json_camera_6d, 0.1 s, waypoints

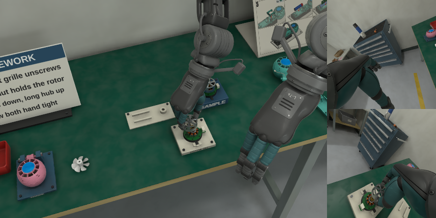R 69 32 946, 5 64 76, -68 58 -44, 19, tips 15 23 124, 15 69 125, 7 45 63, -10 43 55. L 176 70 634, 5 64 76, 69 -58 44, 96, tips 15 12 123, 21 -106 124, 4 -106 125, -13 -107 122. Base. Camera 829, -5 -64 -76
{"right": {"position": [0.069, 0.032, 0.946], "rotation": [0.727, 0.502, -0.468, -0.685, 0.578, -0.444], "gripper": 0.019, "thumb": [0.015, 0.023, 0.124], "index": [0.015, 0.069, 0.125], "middle": [0.007, 0.045, 0.063], "ring": [-0.010, 0.043, 0.055]}, "left": {"position": [0.176, 0.070, 0.634], "rotation": [-0.723, -0.504, 0.472, 0.689, -0.577, 0.440], "gripper": 0.096, "thumb": [0.015, 0.012, 0.123], "index": [0.021, -0.106, 0.124], "middle": [0.004, -0.106, 0.125], "ring": [-0.013, -0.107, 0.122]}, "base": [0.000, 0.000, 0.000]}

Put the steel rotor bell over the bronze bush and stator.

{"right": {"position": [0.078, 0.033, 0.957], "rotation": [0.718, 0.508, -0.476, -0.694, 0.574, -0.434], "gripper": 0.004, "thumb": [0.016, 0.039, 0.121], "index": [0.017, 0.054, 0.121], "middle": [0.007, 0.045, 0.063], "ring": [-0.010, 0.044, 0.056]}, "left": {"position": [0.176, 0.070, 0.634], "rotation": [-0.723, -0.504, 0.473, 0.689, -0.576, 0.440], "gripper": 0.096, "thumb": [0.015, 0.012, 0.123], "index": [0.021, -0.106, 0.124], "middle": [0.004, -0.106, 0.125], "ring": [-0.013, -0.107, 0.122]}, "base": [0.000, 0.000, 0.000]}
